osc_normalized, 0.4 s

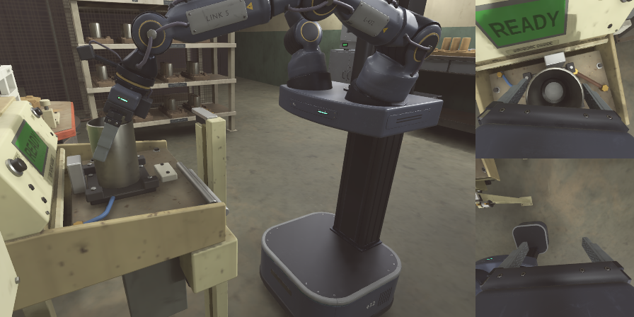R 400 -385 1149, 0 0 -100, 0 -100 0, 110. L 779 103 881, 44 -14 -88, -31 -95 0, 110. Camera 811 698 1074, -44 -81 -38, -88 47 1

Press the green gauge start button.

[0.002, 0.000, -0.001, 0.000, 0.000, 0.000, -1.00, -0.051, 0.013, 0.083, 0.000, 0.000, 0.000, -0.99]
